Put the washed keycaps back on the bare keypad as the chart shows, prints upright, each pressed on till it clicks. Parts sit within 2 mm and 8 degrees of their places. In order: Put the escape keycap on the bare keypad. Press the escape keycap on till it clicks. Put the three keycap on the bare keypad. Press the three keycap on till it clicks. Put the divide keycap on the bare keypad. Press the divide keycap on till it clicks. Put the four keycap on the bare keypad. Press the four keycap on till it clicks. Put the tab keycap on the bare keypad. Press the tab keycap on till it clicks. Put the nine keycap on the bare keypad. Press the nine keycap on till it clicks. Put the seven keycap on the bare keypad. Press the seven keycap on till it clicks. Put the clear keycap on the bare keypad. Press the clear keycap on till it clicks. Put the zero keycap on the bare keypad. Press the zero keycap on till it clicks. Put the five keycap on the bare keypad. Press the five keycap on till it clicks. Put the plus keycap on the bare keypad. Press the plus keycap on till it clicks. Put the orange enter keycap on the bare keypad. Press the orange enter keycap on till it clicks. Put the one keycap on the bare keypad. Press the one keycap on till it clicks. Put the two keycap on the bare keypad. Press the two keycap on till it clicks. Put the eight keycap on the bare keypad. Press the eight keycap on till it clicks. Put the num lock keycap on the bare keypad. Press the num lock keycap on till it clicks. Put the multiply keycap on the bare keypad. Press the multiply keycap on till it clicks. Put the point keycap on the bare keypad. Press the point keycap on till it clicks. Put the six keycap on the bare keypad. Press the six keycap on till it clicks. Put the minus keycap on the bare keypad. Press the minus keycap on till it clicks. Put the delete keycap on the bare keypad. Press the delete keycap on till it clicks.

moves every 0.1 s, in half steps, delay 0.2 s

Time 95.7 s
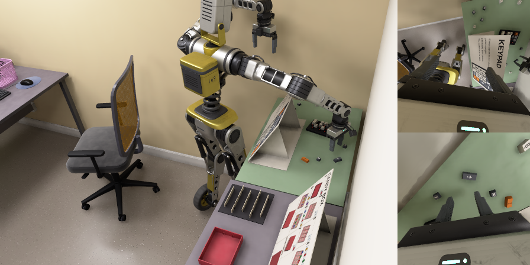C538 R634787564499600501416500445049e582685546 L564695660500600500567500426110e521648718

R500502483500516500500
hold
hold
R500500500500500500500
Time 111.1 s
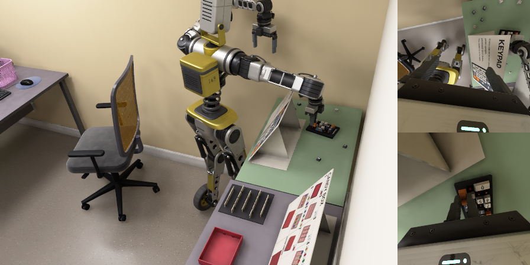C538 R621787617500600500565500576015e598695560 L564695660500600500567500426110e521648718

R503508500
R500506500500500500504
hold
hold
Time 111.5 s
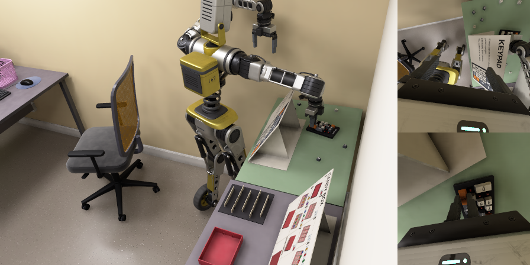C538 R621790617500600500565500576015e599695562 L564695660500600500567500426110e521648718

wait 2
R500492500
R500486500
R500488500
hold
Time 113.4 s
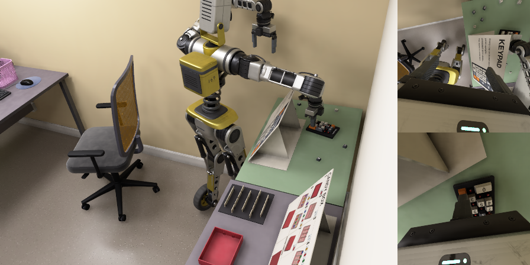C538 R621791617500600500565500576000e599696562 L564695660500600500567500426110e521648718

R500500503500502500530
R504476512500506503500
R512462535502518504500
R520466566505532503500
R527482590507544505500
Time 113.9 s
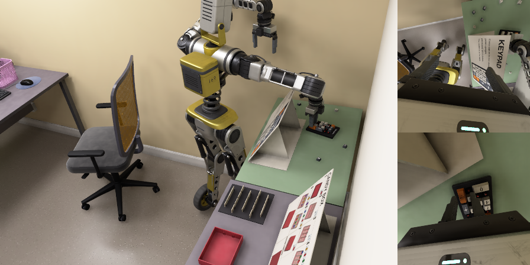C538 R621789618499600500566500575030e599695562 L564696660500600500567500426110e521648718

R534490600508550506500
R536494604509552504500e540508575
R536498604509550504500
R536502604510550503500
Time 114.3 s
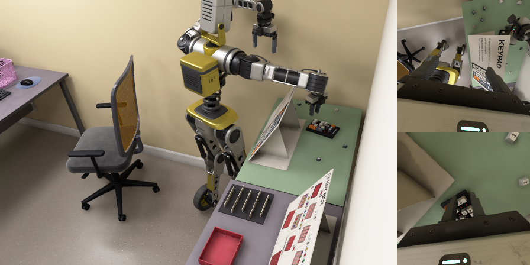C538 R627784638496600506588500548030e606697572 L564695660500600500567500426110e521648718

R536508602510552503500
R538512595512550501500
R536514587510546500500
R529512572508538499500
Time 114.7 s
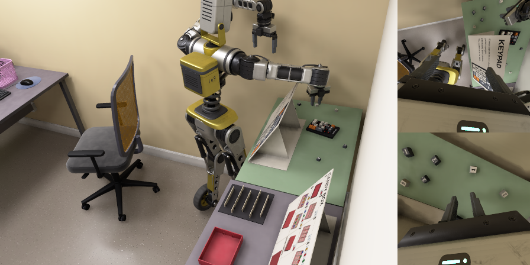C538 R635785660498599515599500512030e612700589 L564695660500600500567500426110e521648718

R522508552507528497500
R514506529506516499500
R506504512503506500500
hold
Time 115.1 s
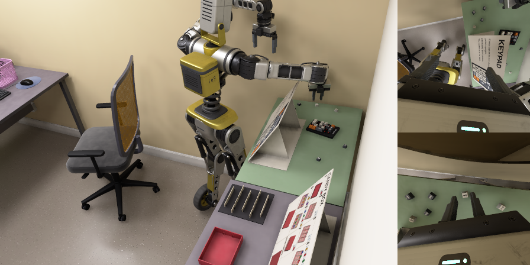C538 R641787674503598520599500487030e614704602 L564695660500600500567500426110e521648718

hold
hold
hold
R500518497
R500536497
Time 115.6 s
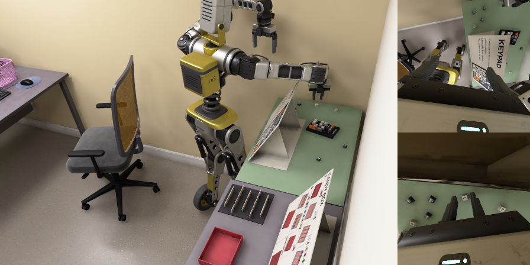C538 R641788675503598521599500486030e614705603 L564695660500600500567500426110e521648718

R498538499
R500528500
R500516500
R500508500
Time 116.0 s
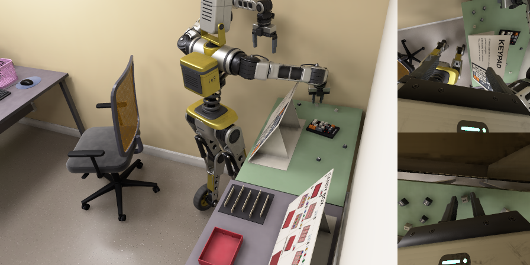C538 R641793674503598521599500486030e613707604 L564695660500600500567500426110e521648718

hold
hold
R500500500500502500482
hold
R500500500500500500500
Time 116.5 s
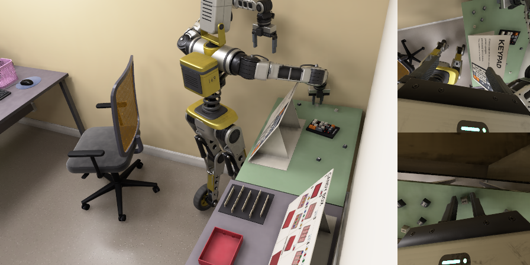C538 R641795674503598521599500486030e613709605 L564695660500600500567500426110e521648718

hold
R500496500
R500470500e505478493
R500444500
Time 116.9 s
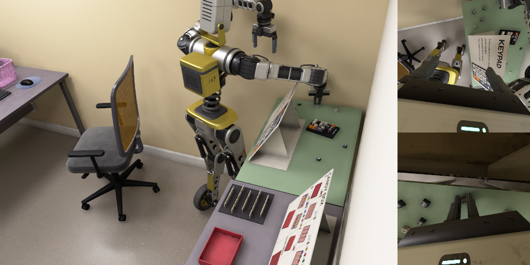C538 R641795674503598521599500485014e613709605 L564695660500600500567500426110e521648718

R500456500
R501484498
hold
hold
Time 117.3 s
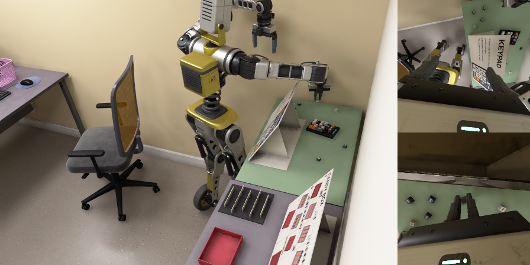C538 R641787674503598521599500485014e614704603 L564695660500600500567500426110e521648718

R497498490500482500500
R492496477500462500500
R488492462500442500500
R484490454500426500500
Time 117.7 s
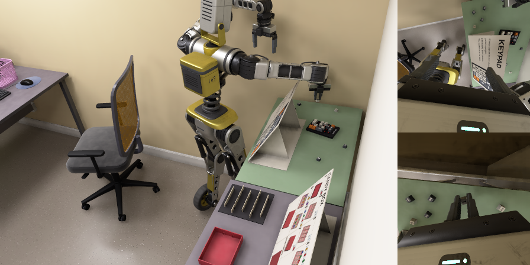C538 R641787674503598521599500487014e614704602 L564695660500600500567500426110e521648718

R482490446500414500500
R482492443500408500500
R483492441499406502500
R484494440499406502500
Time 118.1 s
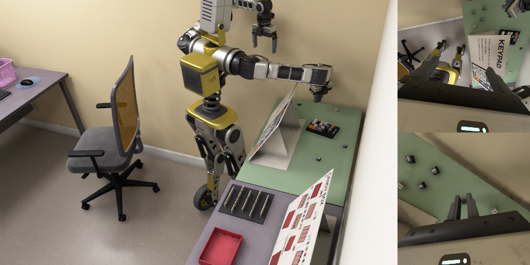C538 R638785666494598520595500532014e613703595 L564695660500600500567500426110e521648718

R484496437500406500500
R485498435500406500500
R486500436500406500500
R489502436500406500500e495490479
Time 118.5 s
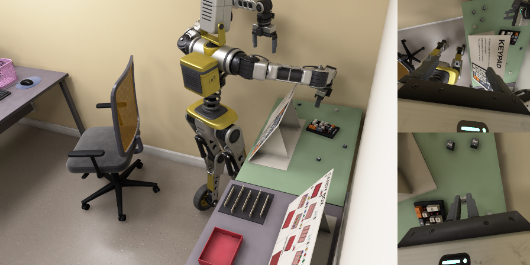C538 R634784651482598509545500589014e612702589 L564695660500600500567500426110e521648718

R491506437500406500500e495488479
R492506438500408500500
R491508440499412502500
R494508447499420502500
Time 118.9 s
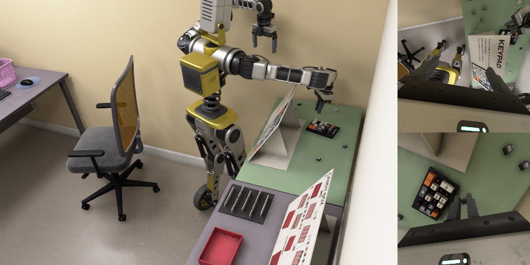C538 R632784638480598496478500598014e610700583 L564695660500600500567500426110e521648718

R496506460499440502500
R497504473500460500500
R496502488500480500500
hold
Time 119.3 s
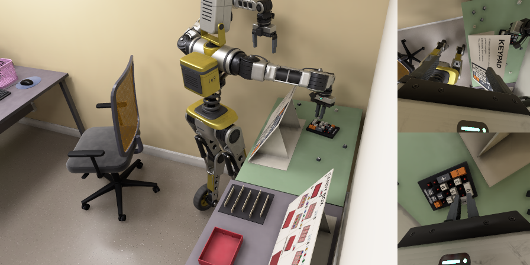C538 R631786627485598485429500571014e608699578 L564695660500600500567500426110e521648718

hold
R502500501
R502502501
R500508500
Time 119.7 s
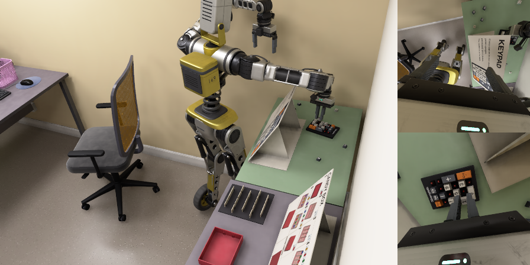C538 R630786625487598484423500564014e608699577 L564695660500600500567500426110e521648718

R497514500500498500500
R499516502
R502514501
R500510500
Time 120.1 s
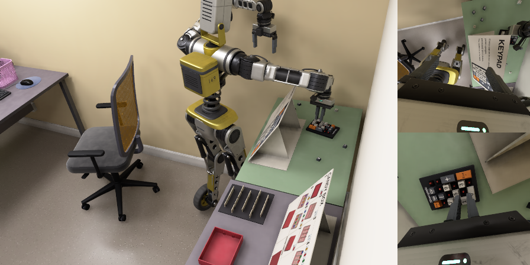C538 R630788625487598484423500563014e608700578 L564695660500600500567500426110e521648718

R498506499500500500504
hold
hold
hold
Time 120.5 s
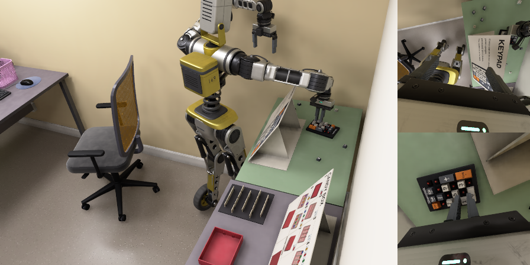C538 R630790625487598484423500563018e608701579 L564695660500600500567500426110e521648718

hold
R500492500
R500486500
R502488501
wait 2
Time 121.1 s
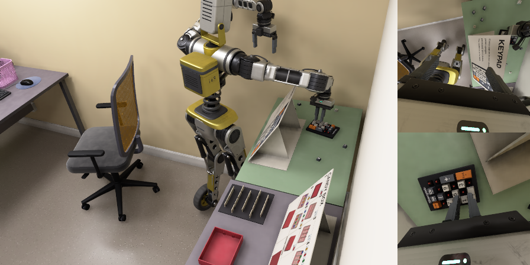C538 R630789625487598484423500563018e608700578 L564695660500600500567500426110e521648718

R500500500
R500500500500500500481
hold
hold
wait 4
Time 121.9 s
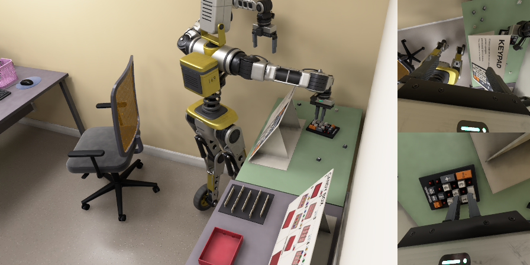C538 R630788625487598484423500563018e608700578 L564695660500600500567500426110e521648718

hold
R500502500
R500516500
R498530499
R498524499
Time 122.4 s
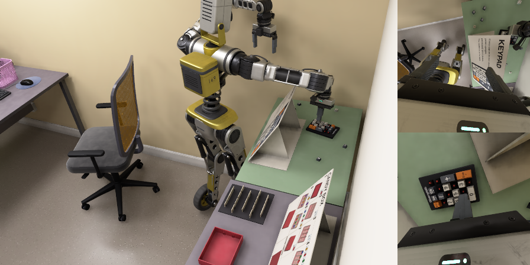C538 R630788625487598484423500563000e608700578 L564695660500600500567500426110e521648718

hold
hold
hold
R503490502502506501530
R509468509503514500500
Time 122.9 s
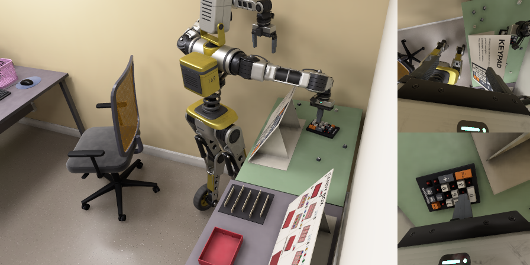C538 R630790625487598484423500563000e609701579 L564695660500600500567500426110e521648718

R523464523503534495500
R532476535503554495500
R540488543505568493500e512496528
R544492546503572492500
